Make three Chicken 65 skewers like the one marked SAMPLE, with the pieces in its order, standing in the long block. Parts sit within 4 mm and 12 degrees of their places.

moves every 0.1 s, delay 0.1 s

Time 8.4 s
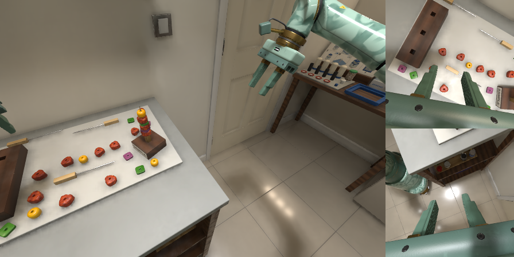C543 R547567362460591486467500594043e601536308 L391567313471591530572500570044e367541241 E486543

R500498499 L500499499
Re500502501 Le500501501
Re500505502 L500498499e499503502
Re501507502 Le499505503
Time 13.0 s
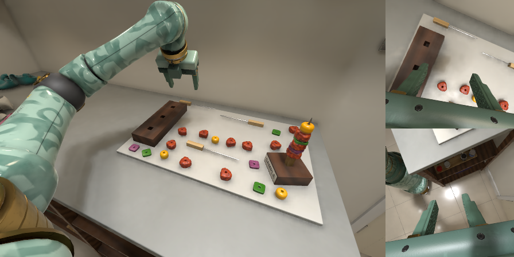C537 R626543262465591523554500584043e620526190 L491560388511587547597500476076e424542336 E538537

L498523545505504498500
L499523545505505499500
L499523546505505499500
L498524546505504498500
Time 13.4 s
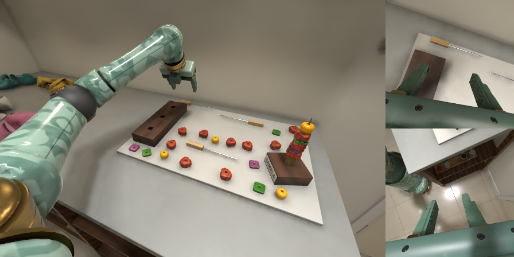C537 R626543262465591523554500584043e620526190 L490571408516585551595500469076e428549337 E538537

L498524544505504498500
L499523540505504498500
L499522535504503499500
L499518525503502499500
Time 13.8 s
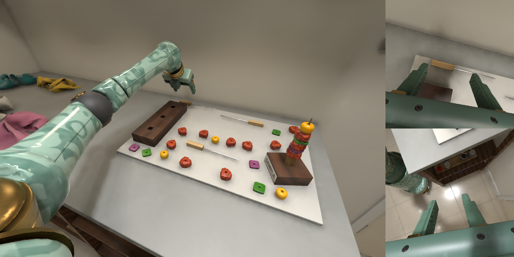C537 R626543262465591523554500584043e620526190 L490582426521582554593500463076e436554339 E538537

L500513515503502499500
L499506507
hold
hold
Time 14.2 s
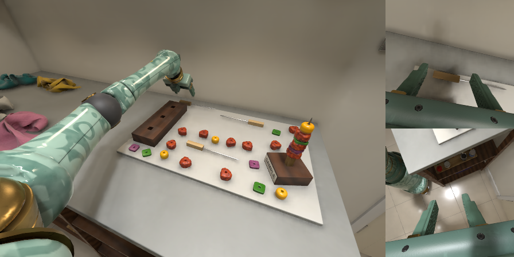C537 R626543262465591523554500584043e620526190 L489587432523580555592500461076e442555339 E538537

hold
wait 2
L500506499
L499514498
L498519498
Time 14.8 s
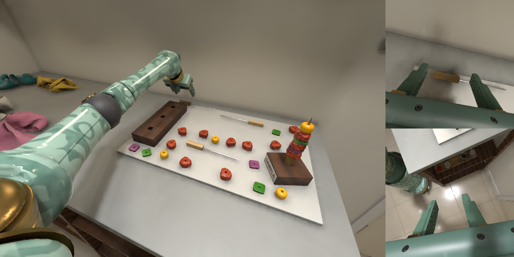C537 R626543262465591523554500584043e620526190 L489588432523580555592500461076e441556339 E538537

L498520498
L499517499
L500513499
L500509499
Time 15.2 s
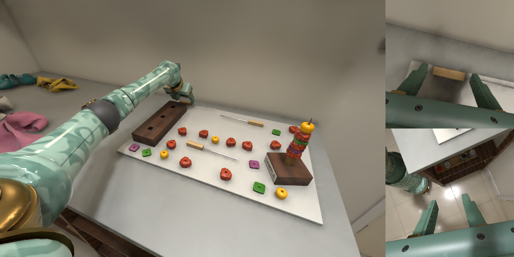C537 R626543262465591522554500584043e620526190 L489596431523580555592500461076e440559338 E538537

L499505499
hold
hold
L500500500500500500476
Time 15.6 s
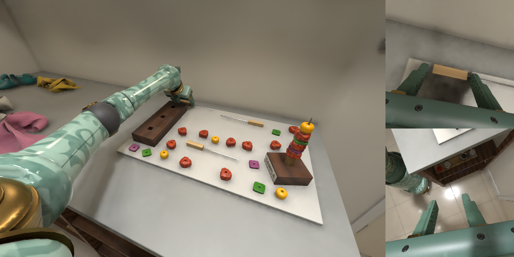C537 R626543262465591523554500584043e620526190 L489599431523580555592500461076e440561338 E538537

hold
hold
hold
L499498500500501500500
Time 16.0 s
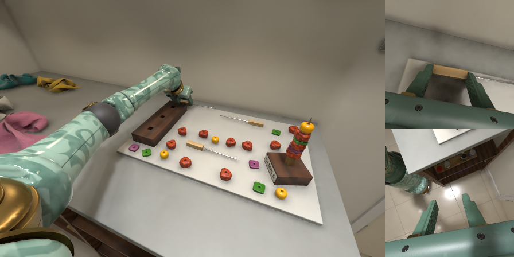C537 R626543262465591523554500584043e620526190 L489599431523580555592500461059e440561338 E538537

L500493499500503500500
L503486495500505500500
L511482486500508500500
L518481476500511500500
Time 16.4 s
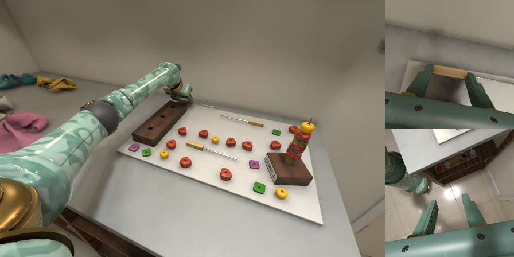C537 R626543262465591522554500584043e620526190 L490595429526580554590500456059e439560338 E538537

L524487468500514500500e485498498
L529492463500516500500
L532497461499516500500
L531501461499516500500
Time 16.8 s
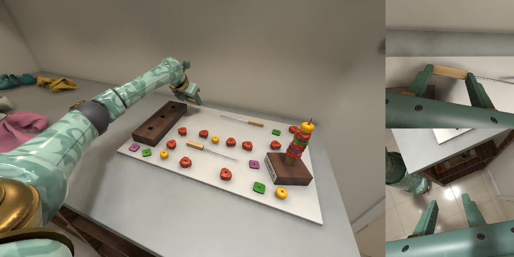C537 R626543262464591523554500584043e620526190 L501590416537580548579501438059e433559337 E538537

L528504464499515500500
L525507468500513499500
L517510478500510499500
L510511488499507500500
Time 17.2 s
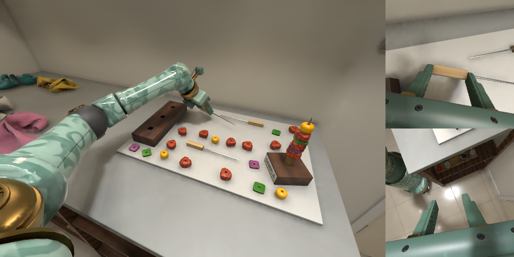C537 R626543262464591522554500584043e620526190 L513593401546580540565501424059e431562336 E538537

L505507494499504500500
hold
hold
hold
L499504500
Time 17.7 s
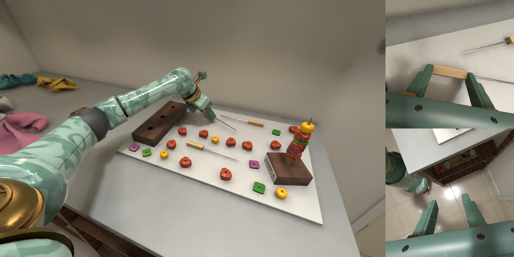C537 R626543262465591523554500584043e620526190 L515595399548580536561500420059e432563336 E538537

L499508500
L499508500
L500506500500500500517
L500503500
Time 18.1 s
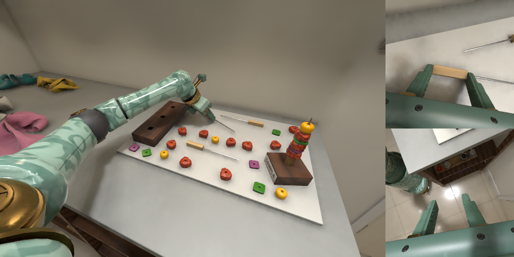C537 R626543262465591523554500584043e620526190 L514598399548580536561500421059e431564336 E538537

hold
hold
L500498499
L500492499
L499486499
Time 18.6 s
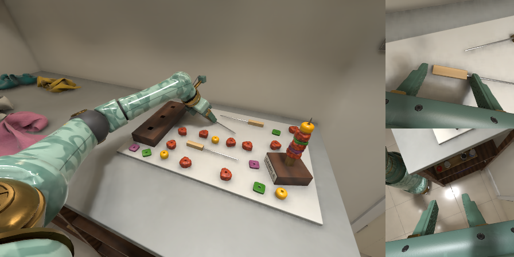C537 R626543262465591523554500584043e620526190 L515599399548580536561500421076e432565336 E538537

L499480499
L499477499
L500480500
L500487500
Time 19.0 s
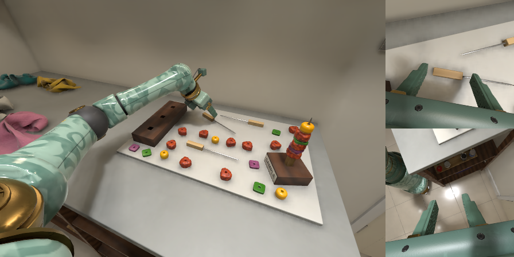C537 R626543262465591523554500584043e620526190 L514591399548580537561500421076e432562336 E538537

L500493500
hold
hold
hold
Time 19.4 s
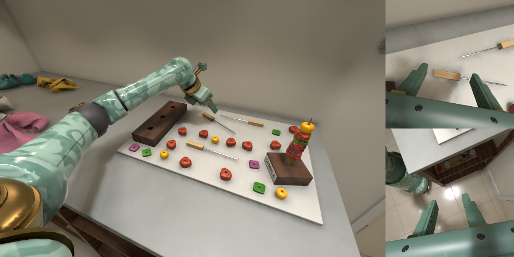C537 R626543262465591522554500584043e620526190 L515588399548580536561500421076e432560337 E538537

L499500499499495501460
L499500499498490502460
L499499498498486503465
L499499498497483503500
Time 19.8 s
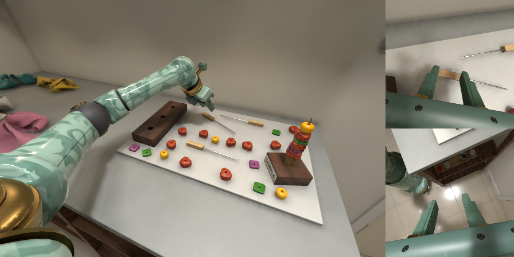C537 R626543262465591522554500584043e620526190 L514588399542582539568500427036e433560337 E538537

L498499498496482503500
L498500499496482503500
L498500499496482503500
L499499498495482503500
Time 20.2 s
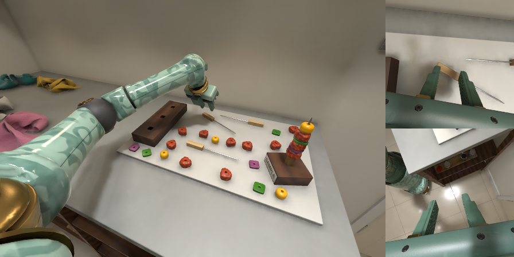C537 R626543262465591522554500584043e620526190 L514588399527585544586500448034e438558338 E538537

L499499498495482502500
L498499498495482502500
L498499498495482502500
L498500498495482501500
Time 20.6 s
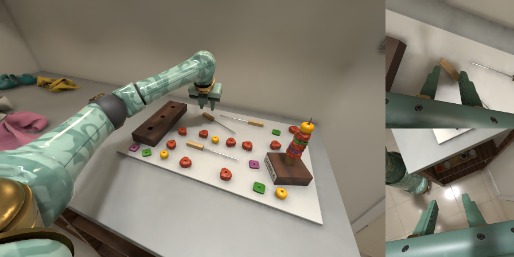C537 R626543262465591522554500584043e620526190 L513588398512589543596500474034e445556339 E538537

L499499499495482501500
L499500499495482501500
L498499498495482500500
L498499498495482499500
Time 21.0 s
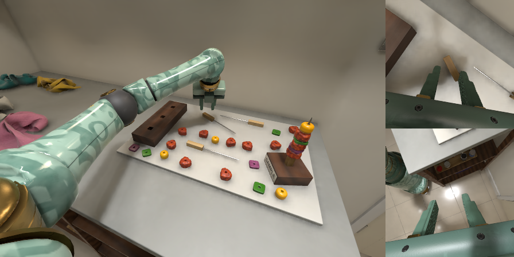C537 R626543262465591522554500584043e620526190 L513588398499593538600500501034e452553340 E538537

L499499498495482499500
L498500498495482499500
L498499499495482499500
L498499499495482498500
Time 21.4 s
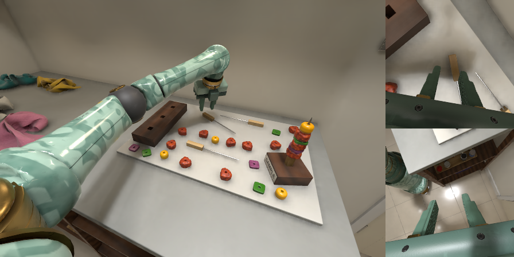C537 R626543262465591522554500584043e620526190 L512588397491595529596500529034e458550340 E538537

L499499498495482498500
L499499498495482498500
L499500498496482497500
L498499498496482497500
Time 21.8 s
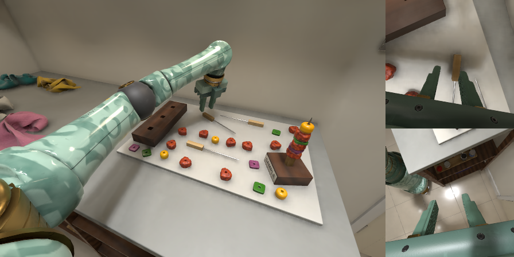C537 R626543262465591523554500584043e620526190 L511588397488597519584500554034e465547339 E538537

L498499498496482497500
L499499498496482497500
L499499498496482496500
L499499498497482496500
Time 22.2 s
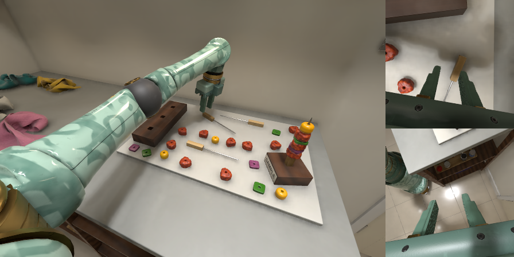C537 R626543262465591523554500584043e620526190 L511588396488599510566500575034e469545338 E538537

L499500498497482496500
L499500498498483495500
L500500498498482495500
L500500498498482495500
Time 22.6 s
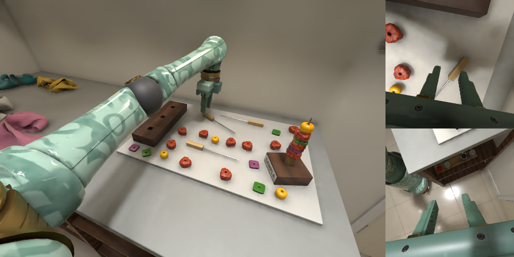C537 R626544262464591523554500584043e620526190 L511588395493600504543500590034e470544338 E538537

L501499498498482495500
L500499498498482495500e492498502
L500499499499482495500
L501499499499484495500
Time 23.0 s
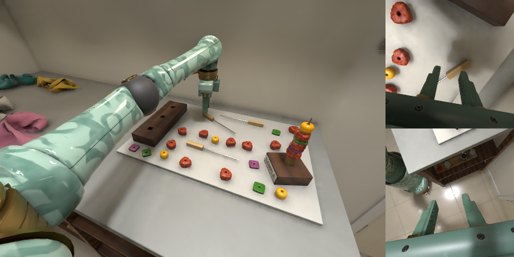C537 R626543262464591523554500584043e620526190 L511588395500600500516500599034e468544338 E538537

L501500500499490497500
L500500500
hold
hold
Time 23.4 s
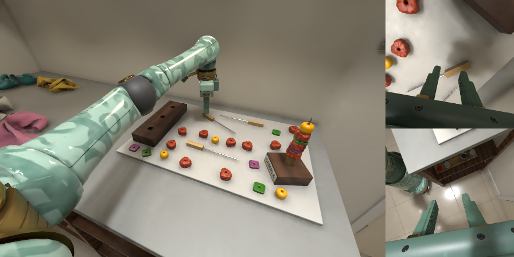C537 R626544262464591523554500584043e620526190 L512588395503600500503500600034e466544339 E538537

L500499499500492497500
L501499499500484495500
L501500500501482495500
L501500500501482495500
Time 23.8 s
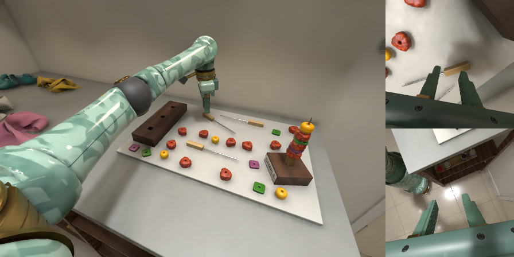C537 R626543262464591523554500584043e620526190 L512588395508600501488500599034e463545339 E538537

L501499499501482495500
L501499499501482495500
L501500500501482495500
L501500500502482495500
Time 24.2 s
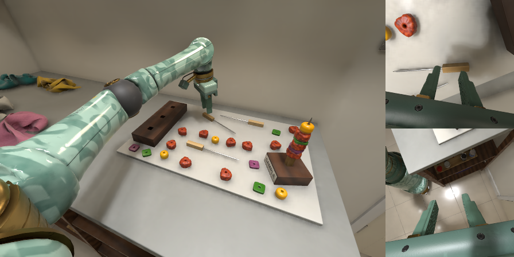C537 R626543262464591523554500584043e620526190 L513588395514599506461500592034e456547340 E538537

L502499499502482495500
L501499499502482495500
L501499500503482495500
L501499500503482496500
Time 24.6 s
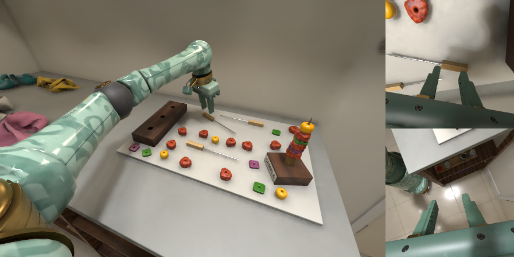C537 R626543262464591523554500584043e620526190 L513588395518597515437500578034e450548340 E538537

L501500500503482496500e490497500
L502500500504482496500
L501499500504482497500
L501499499504482497500
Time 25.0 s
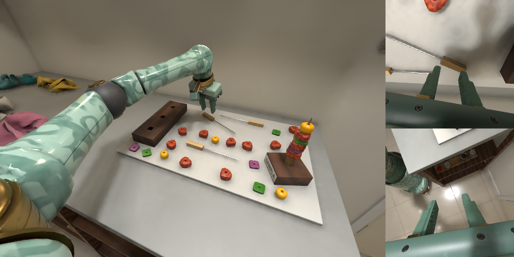C537 R626544262464591523554500584043e620526190 L514588395518595526418500557034e446548340 E538537

L502499500504482497500
L502499500504482498500
L501500500504482498500
L501500500505482498500
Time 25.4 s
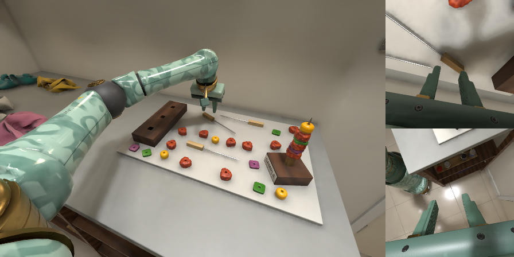C537 R626544262465591522554500584043e620526190 L515588395512593536405500532034e446547340 E538537

L501499500505483499500
L502499499505483500500
L502500499505482500500
L501500500505482500500
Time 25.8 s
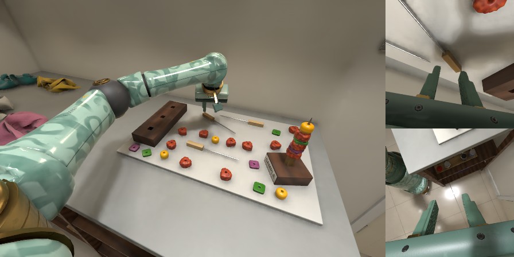C537 R626544262465591522554500584043e620526190 L516588395502589545400500506034e448547340 E538537

L501499500505481500500
L502499500505481500500
L501499500505482501500
L501499500505482501500
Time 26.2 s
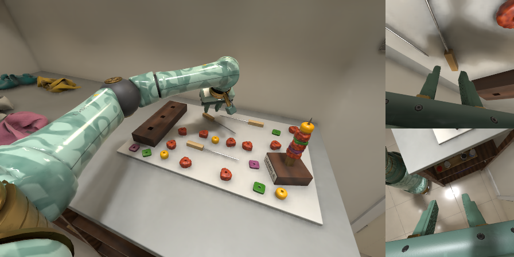C537 R626544262465591522554500584043e620526190 L517588396489585551403500478034e455546340 E538537

L501500500504482502500
L502500500504482502500
L502499500504483502500
L501499499504485502500
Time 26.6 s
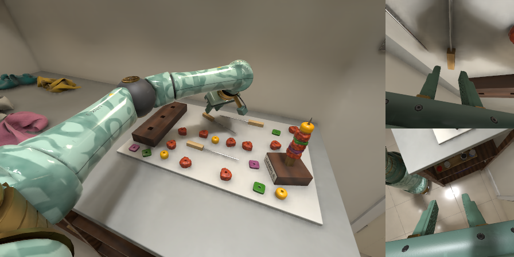C537 R626544262465591522554500584043e620526190 L517589396472582551412500452034e465545339 E538537

L500499499503489502500
L500499500502493501500
hold
hold
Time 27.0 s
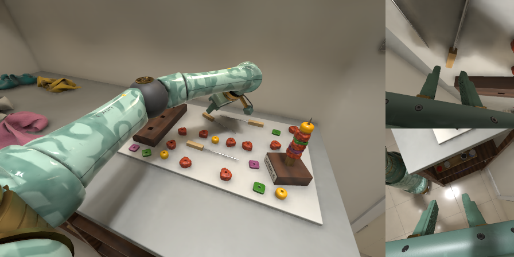C537 R626544262465591522554500584043e620526190 L518588396463579549420500440034e473544337 E538537

L500499499500500500500
hold
L500501499
L499506500500499500500
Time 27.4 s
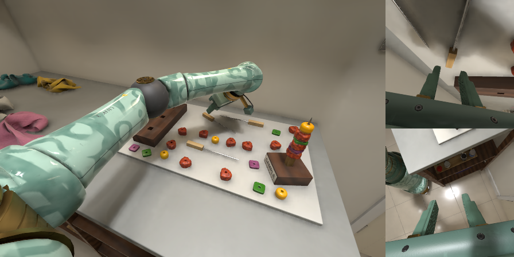C537 R626544262465591523554500584043e620526190 L518588396463579549420500439034e473544336 E538537

L499511501500498500500
L500515501500498500500
L499517500
L499516500
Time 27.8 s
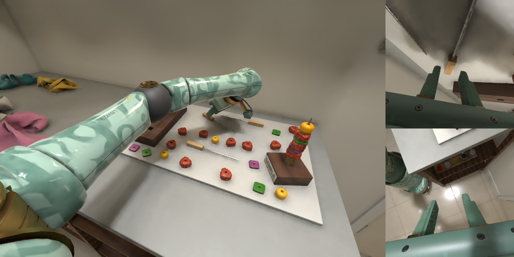C537 R626544262465591523554500584043e620526190 L518594396461579548422500437034e475547336 E538537

L499513500
L500508500
L500504499
L500501499
